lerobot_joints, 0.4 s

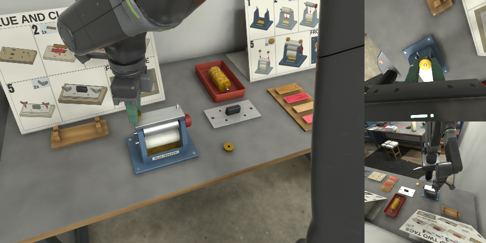R joints -5 38 82 1 59 140, 583 -10 130, 0 1 -100, 70 -71 0, 24. Torso joints 482. Base. Camera 210 187 535, 50 -47 -72, -66 -75 2
{"j1.pos": -5.2, "j2.pos": 38.1, "j3.pos": 82.2, "j4.pos": 0.7, "j5.pos": 59.2, "j6.pos": 140.2, "grip.pos": 22, "t1.pos": 481.6, "forward.pos": 0.0, "left.pos": 0.0, "turn_left.pos": 0.0}

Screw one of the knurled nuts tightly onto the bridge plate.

{"j1.pos": -5.2, "j2.pos": 38.1, "j3.pos": 82.2, "j4.pos": 0.6, "j5.pos": 59.2, "j6.pos": 159.2, "grip.pos": 0, "t1.pos": 481.6, "forward.pos": -0.2, "left.pos": 0.1, "turn_left.pos": 0.0}
